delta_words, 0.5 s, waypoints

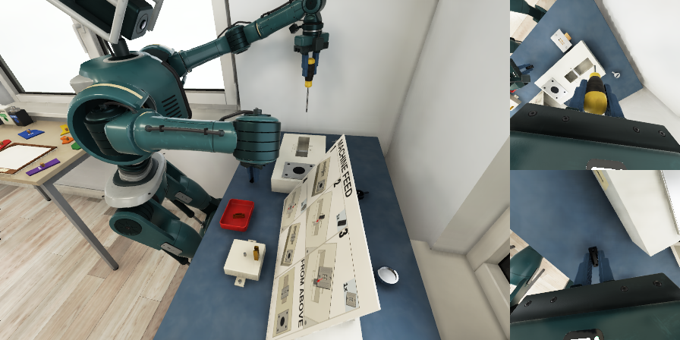R -42 543 649, 0 100 0, 79 0 -61, 13. L 182 256 890, 0 100 1, 90 0 43, 29. Base. Camera 577, -4 62 79, 100 7 0

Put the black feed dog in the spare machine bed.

R right 31 up 64 away 22 cw 15 close 13 L right 0 close 29 B500500500
